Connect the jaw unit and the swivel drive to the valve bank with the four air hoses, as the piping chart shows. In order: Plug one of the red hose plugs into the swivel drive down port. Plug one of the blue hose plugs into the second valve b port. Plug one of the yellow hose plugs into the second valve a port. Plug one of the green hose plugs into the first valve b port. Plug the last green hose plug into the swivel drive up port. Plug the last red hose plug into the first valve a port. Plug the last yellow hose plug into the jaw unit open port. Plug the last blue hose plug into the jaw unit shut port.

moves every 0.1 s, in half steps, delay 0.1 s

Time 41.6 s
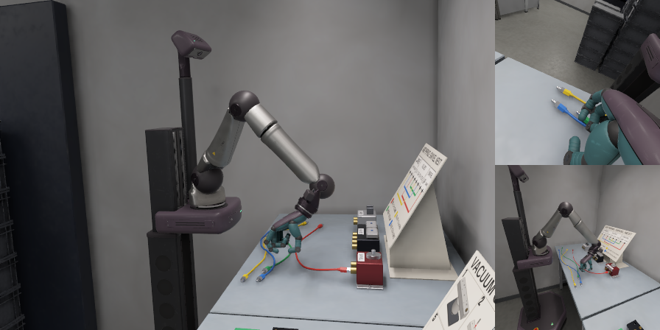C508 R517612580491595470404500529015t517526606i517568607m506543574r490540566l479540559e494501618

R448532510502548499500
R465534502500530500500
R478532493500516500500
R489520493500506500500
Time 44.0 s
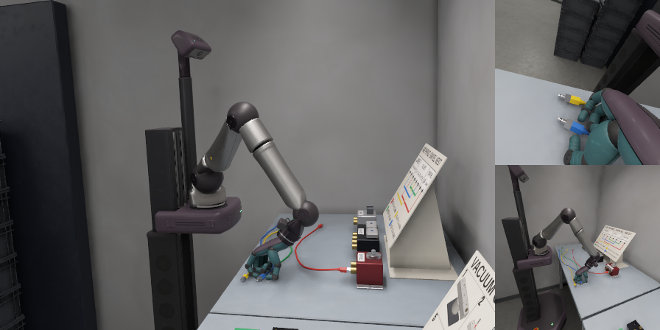C508 R502628574485595473412500548011t518528606i517565608m506543574r490540566l479540559e493510607

Rt500502500i501495500
Rt499498500i500495500
Rt499497500i500495500
hold
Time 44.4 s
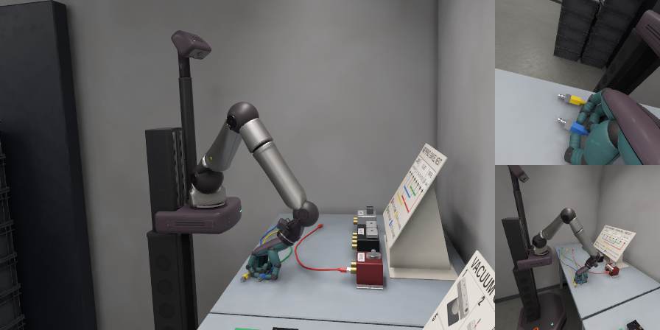C508 R502629574485595473412500548007t518530606i518560607m506543574r490540566l479540559e493510607

Ri500496501
Rt500503500i501498499
Rt501512496i502491494m500500497r500500498l500500498
Rt502520491i504485489r500500497
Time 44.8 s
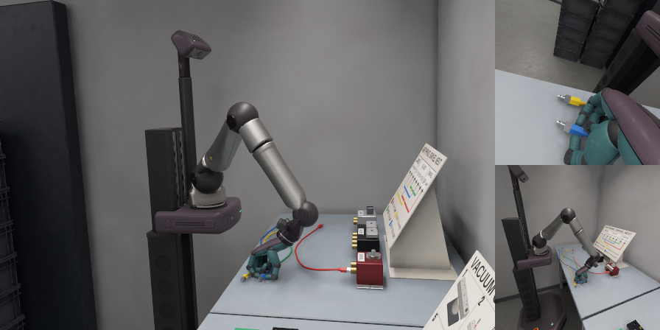C508 R501629575485595473412500548007t518528606i519557607m506543574r490540566l479540559e493510607

R498494501t502520490i504483488m500500497l501500497
R496482501t502520490i504481489m500500497r500500497
R502460506498494501500t502518491i504482490m500500497r500500497l501501498
R513440514500482500500t501513494i503486493m500500497l500500498
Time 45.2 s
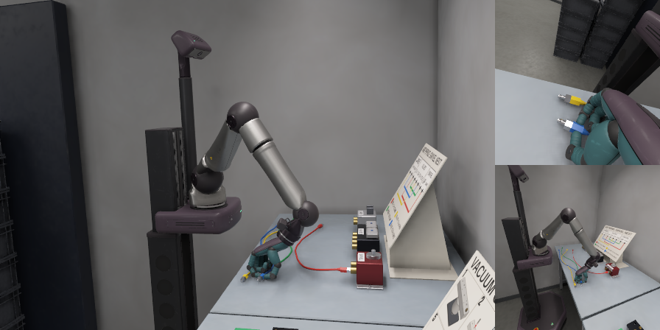C508 R501628574485595473412500548002t518533605i519556606m506544571r490540563l479540556e493509607

R531434529500466500500t500509495i502490495m500500497r500500497l500500498
R553442547500452500500t500508495m500500497l500500498
R565460558500442500500m500500497r500501497l500501498
R571474562500438500500m500500497r500501497l500501498
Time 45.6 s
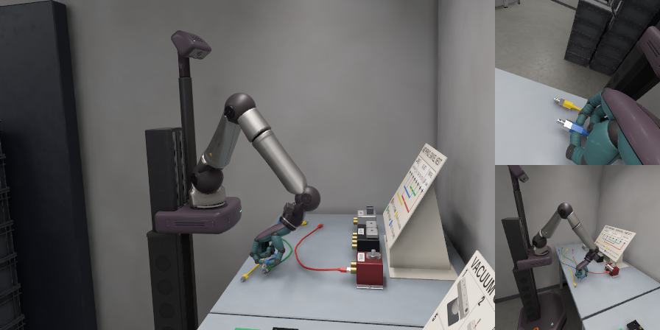C508 R506618578490595471405500532002t518533607i519556607m506544567r490540560l479540554e491501614

R568486561500436500500
R567492559500436500500
R564494556499436498500m500501499r499501499l500501499
R561494553499436498500
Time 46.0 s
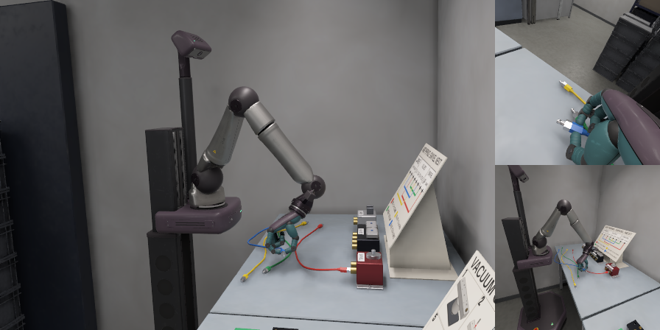C508 R519614589502595470400500494002t518533607i519556607m507544564r490541557l479541552e494497623

R561494553499436498500
R561496553500436500500i502491495r500502499
R563496552500436500500
R563496552500436500500
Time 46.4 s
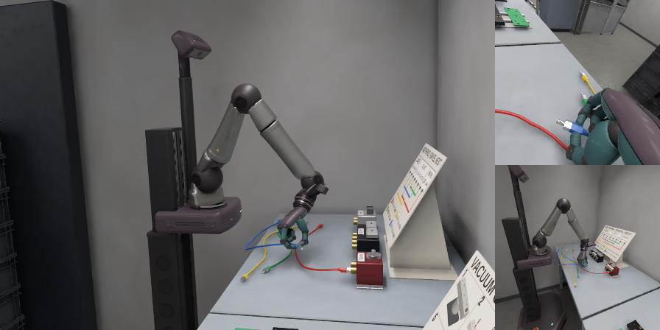C508 R531614598514595472410500456003t518533607i519556607m506545563r490542556l478542551e496495629

R565496553500436500500
R568498555500436500500
R574502555499436498500
R582508554499436498500
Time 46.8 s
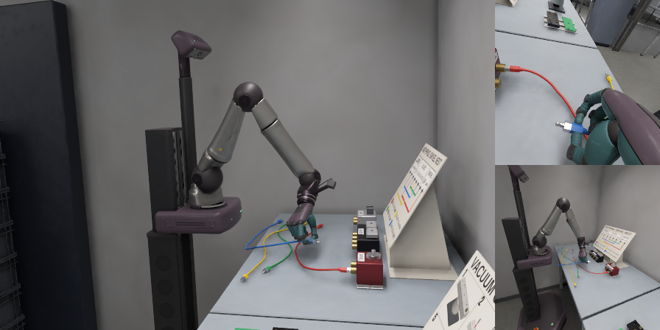C508 R543613608523595480434500425002t517533607i521556607m506545563r490543556l478542551e498493634

R584518545499442498500t502508494i499491496e528518496
R580530529500452500500t503511493i500489494
R564536514500468500500t503513492i501487493
R545534501t503515490i501485491
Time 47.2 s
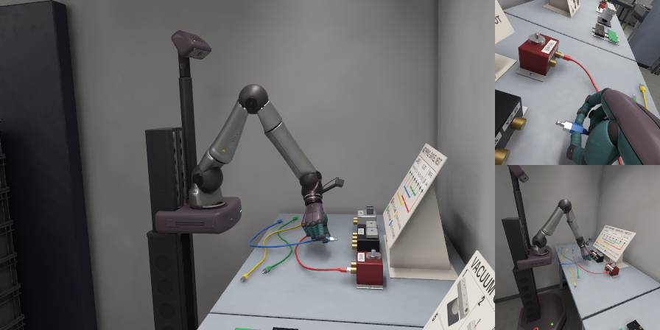C508 R558616616529595489465500406002t518533607i521557608m506545563r490543556l478542551e503496634

R527524497t503517489i499483489
Rt502516489i503484490
Rt501511493i502488494m500501498r500500499l500500499
R497500499501500497500t501508495i502491496
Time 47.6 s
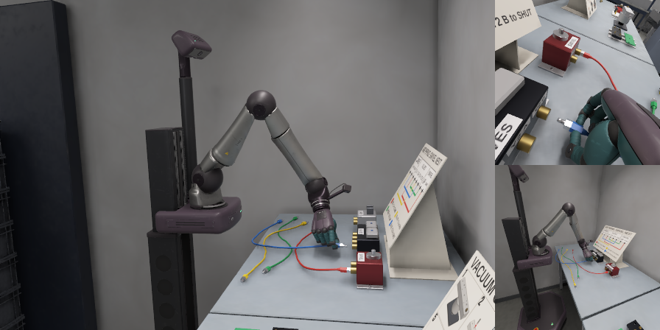C508 R565621617529595491471500404002t519534606i519557607m506545563r490543556l478542551e508501632

Rm500500499
R497498499i496490495
hold
hold
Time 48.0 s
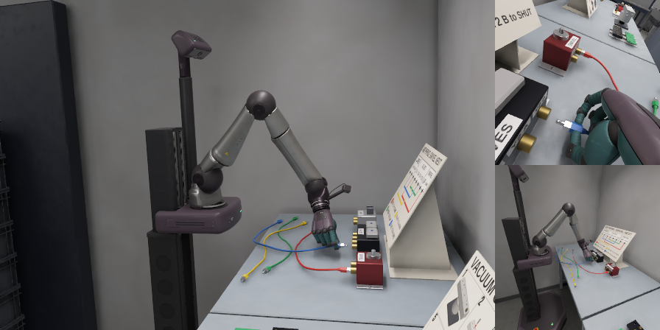C508 R565621616530595491471500404002t519534606i520557608m507545562r490543555l478542550e508501632

hold
hold
R503500497500496500500
R507500495499490498500
R510500492499486498500
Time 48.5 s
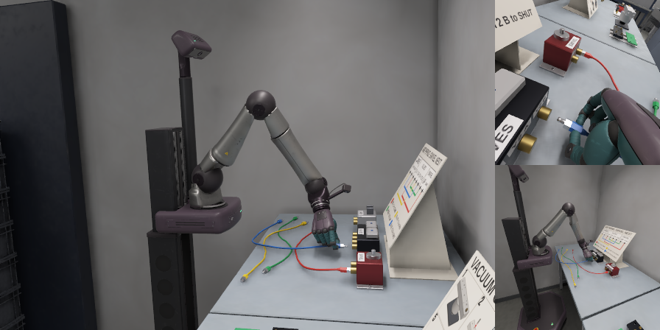C508 R565621616530595492473500404002t520534606i518557608m507545562r490543555l478542550e508501632

R510498492499486498500
R510498492499490498500
R509498495
R508498497
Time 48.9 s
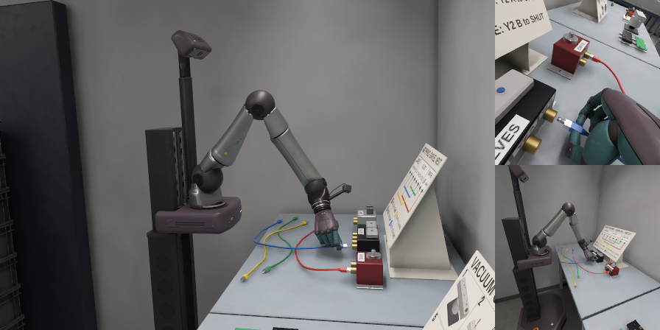C508 R568621615532595494480500402002t520534606i518557608m507545562r490543555l478542550e507500632

R508498497
R509498497
R509500497
R508498497t499509494i502489494m500500501r500500501l500500501
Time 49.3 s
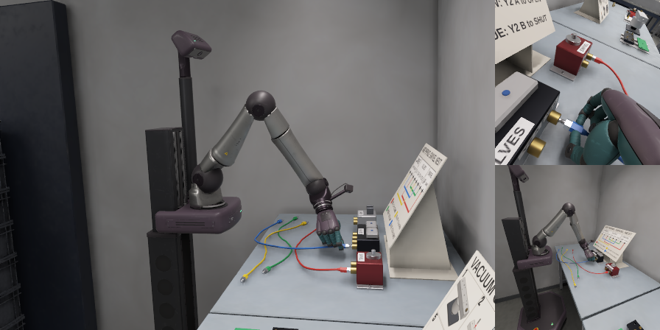C508 R569621614532595494480500402002t519534606i518557608m507545562r490543555l478542550e507501631

Rt500511493i503487492
R504498501t501513492i503485491
Rt502515491i504483490l501500500
Rt502517489i504482488
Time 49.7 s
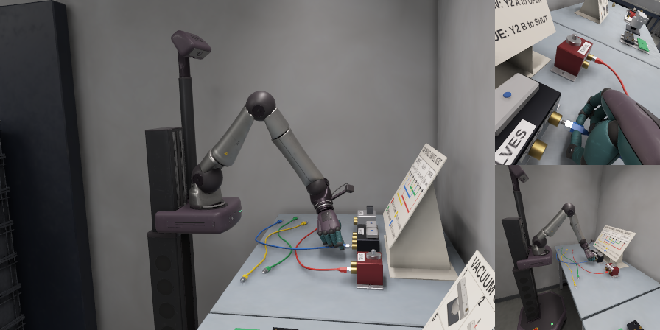C508 R570621614532595494480500402002t518534606i519557608m506545563r490543556l478542551e508501631

Rt503519488i505480487
R507500502500502500500
R511500502500506500500
R518498502500508500500
